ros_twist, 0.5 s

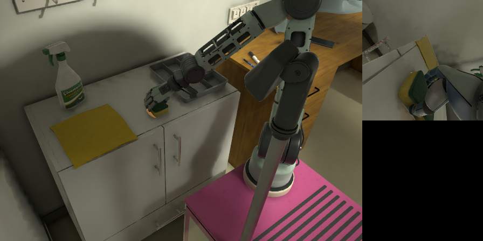R 676 179 819, 42 9 -91, 1 100 10, 50, tips 11 6 104, 18 68 106, 3 68 105, -11 64 103, -23 64 92. Camera -134 652 1592, 60 -44 -67, -58 -81 2

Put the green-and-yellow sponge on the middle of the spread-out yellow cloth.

twist: {linear: {x: -0.055, y: 0.022, z: 0.000}, angular: {x: 0.00, y: 0.00, z: 0.00}}
gripper: {position: 0.035}
thumb: {thumb_x: 0.000, thumb_y: 0.000, thumb_z: 0.000}
index: {index_x: 0.000, index_y: 0.000, index_z: 0.000}
middle: {middle_x: 0.000, middle_y: 0.000, middle_z: 0.000}
ring: {ring_x: 0.000, ring_y: 0.000, ring_z: 0.000}
little: {little_x: 0.000, little_y: 0.000, little_z: 0.000}
